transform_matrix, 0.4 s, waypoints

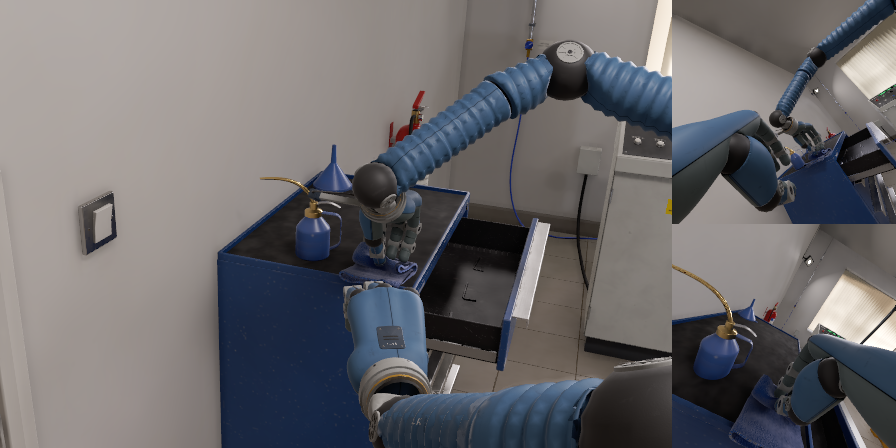R 780 -373 196, 6 -29 -96, -5 -96 28, 0, tips 26 60 198, 37 83 201, 7 82 198, -22 81 194. L 649 74 247, 32 -70 -64, -27 58 -77, 35, tips 26 -45 198, 37 -105 200, 7 -105 199, -22 -106 194. Camera 411 1042 840, 30 -88 -37, -94 -33 4
right matrix: 0.997 -0.049 0.060 0.780 -0.030 -0.958 -0.285 -0.373 0.072 0.282 -0.957 0.196; gripper: 0.000; thumb: 0.026 0.060 0.198; index: 0.037 0.083 0.201; middle: 0.007 0.082 0.198; ring: -0.022 0.081 0.194
left matrix: -0.907 -0.268 0.325 0.649 -0.421 0.578 -0.699 0.074 -0.001 -0.771 -0.637 0.247; gripper: 0.035; thumb: 0.026 -0.045 0.198; index: 0.037 -0.105 0.200; middle: 0.007 -0.105 0.199; ring: -0.022 -0.106 0.194

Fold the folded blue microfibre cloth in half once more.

right matrix: 0.997 -0.053 0.058 0.780 -0.036 -0.963 -0.269 -0.373 0.070 0.266 -0.961 0.195; thumb: 0.030 0.092 0.185; index: 0.035 0.061 0.192; middle: 0.008 0.075 0.194; ring: -0.022 0.080 0.193
left matrix: -0.907 -0.269 0.325 0.650 -0.421 0.580 -0.697 0.075 -0.001 -0.769 -0.639 0.247; gripper: 0.034
